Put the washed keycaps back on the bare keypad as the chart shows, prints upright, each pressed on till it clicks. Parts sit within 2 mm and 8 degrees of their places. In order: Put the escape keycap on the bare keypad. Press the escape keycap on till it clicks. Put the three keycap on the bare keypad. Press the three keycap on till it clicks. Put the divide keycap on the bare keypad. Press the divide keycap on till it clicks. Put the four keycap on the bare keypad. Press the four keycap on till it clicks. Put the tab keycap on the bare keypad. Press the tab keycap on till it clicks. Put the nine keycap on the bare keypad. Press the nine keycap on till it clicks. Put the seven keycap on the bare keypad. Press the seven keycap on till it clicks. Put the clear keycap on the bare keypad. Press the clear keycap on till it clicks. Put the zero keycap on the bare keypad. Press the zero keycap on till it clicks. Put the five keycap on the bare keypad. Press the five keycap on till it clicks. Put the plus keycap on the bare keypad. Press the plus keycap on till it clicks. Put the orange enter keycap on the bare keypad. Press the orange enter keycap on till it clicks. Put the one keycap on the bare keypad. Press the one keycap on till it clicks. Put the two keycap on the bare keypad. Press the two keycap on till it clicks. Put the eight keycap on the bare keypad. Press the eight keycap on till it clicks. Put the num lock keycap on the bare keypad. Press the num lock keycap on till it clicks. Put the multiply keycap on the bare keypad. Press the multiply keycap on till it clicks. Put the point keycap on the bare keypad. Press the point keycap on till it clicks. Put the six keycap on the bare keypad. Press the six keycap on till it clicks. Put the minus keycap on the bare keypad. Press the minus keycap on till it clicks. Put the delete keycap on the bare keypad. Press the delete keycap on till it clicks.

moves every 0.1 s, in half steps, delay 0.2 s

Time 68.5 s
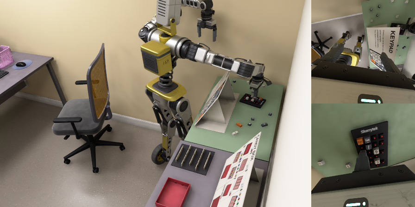C538 R639791621500600500437501423000e603702569 L564695660500600500567500426110e521648718

R494468481499512502500
R487462459500526500500
R476474434500542500500
R470488418500550500500
R468494414500554500500
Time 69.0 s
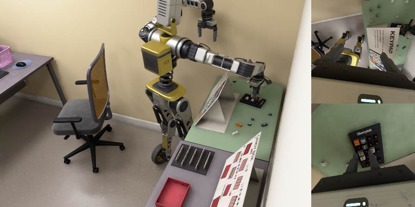C538 R638786617500600500430500429030e600699564 L564696660500600500567500426110e521648718

R468498414500554500500
R469500412500554500500
R468506411500554500500e455468463
R468510414500554500500e458470470
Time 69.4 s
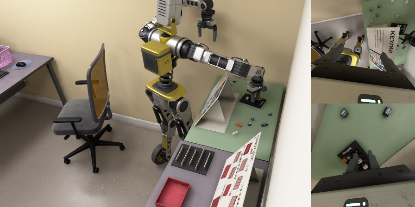C538 R632784601500600500410500456030e591690553 L564695660500600500567500426110e521648718

R469514419500550500500e465474477
R472514426499546502500e471482482
R482512443500534500500e479490488
R489508463500522500500
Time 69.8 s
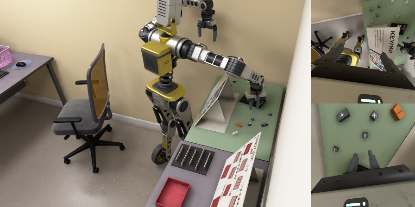C538 R625786582500600500400500495030e582684547 L564695660500600500567500426110e521648718

R492506480500512500500
hold
hold
hold
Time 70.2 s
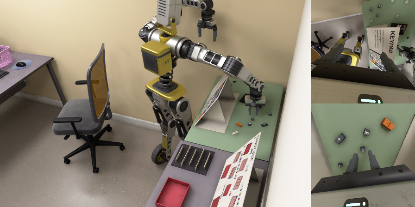C538 R622788571500600500402500518030e579682545 L564695660500600500567500426110e521648718

R503518500
R503536500
R502536501
R500526500
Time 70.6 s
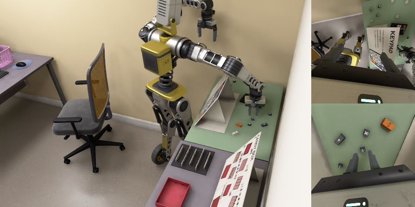C538 R622788571500600500402500518030e580682545 L564695660500600500567500426110e521648718

R500516500
R500508500
hold
hold
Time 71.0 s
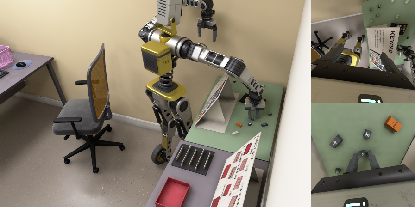C538 R622795571500600500402500518030e583685547 L564695660500600500567500426110e521648718

R500500500500502500482
hold
hold
hold
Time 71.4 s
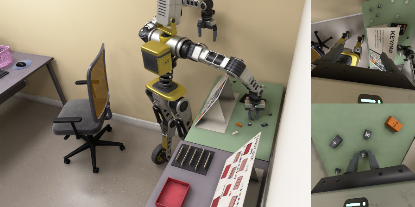C538 R622796571500600500402500519015e583685547 L564695660500600500567500426110e521648718

R500484500
R500456500
R500448500
hold
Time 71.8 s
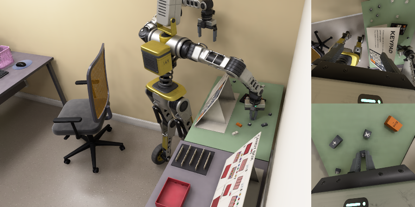C538 R622795571500600500402500519014e583684547 L564695660500600500567500426110e521648718

R500494500
hold
hold
R510494517500506500500
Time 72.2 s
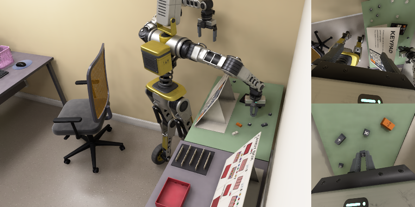C538 R622788571500600500402500519014e579681545 L564695660500600500567500426110e521648718

R519490538500514500500
R532486562500524500500
R539484577499530502500
R545488589499534502500
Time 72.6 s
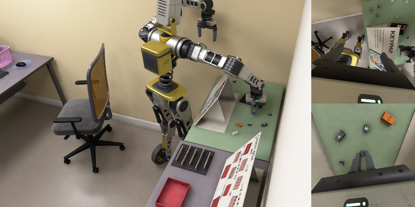C538 R624787575500600500403500524014e581682546 L564695660500600500567500426110e521648718

R549496594500536500500
R547504590498536499500
R541510581498532499500
R532510562501524498500
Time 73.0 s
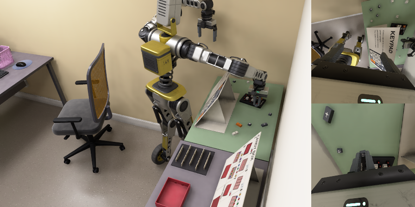C538 R633785593499600500411499546014e590689552 L564695660500600500567500426110e521648718

R523508541501516498500
R510504520
R503500507500502500500
hold
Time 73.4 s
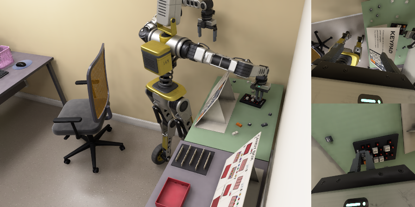C538 R640786606500600500421500561014e598696560 L564695660500600500567500426110e521648718

hold
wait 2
R498502499
hold
hold
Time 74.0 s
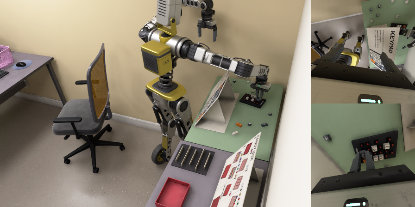C538 R640786607500600500422500563014e598697561 L564695660500600500567500426110e521648718

hold
R500508500
R502514501500502500500
R502520501
R500520500
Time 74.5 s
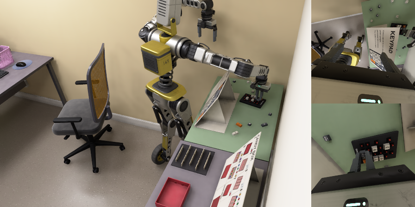C538 R640787607500600500422500563014e598697561 L564695660500600500567500426110e521648718

R500514500
R500506500500500500505
R500502500
hold
